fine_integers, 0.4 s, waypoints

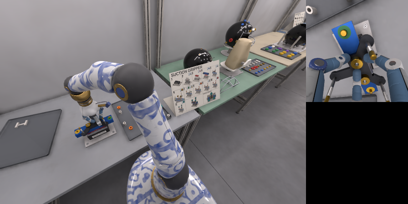R 478 200 119, 0 0 -100, -64 77 0, 31, tips 0 -24 146, 20 11 147, -20 12 147. Base. Head -30 47. Camera 9 111 657, 59 -34 -73, -50 -87 0
47774,19994,11879,10667,-29515,-42,3108,0,-2380,14637,2033,1146,14653,-2043,1160,14670,0,0,0,-5244,8191

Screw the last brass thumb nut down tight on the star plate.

47774,20005,11877,10618,-29529,-36,1794,0,-1731,14637,1430,838,14659,-1284,754,14678,3,-2,-1,-5241,8194
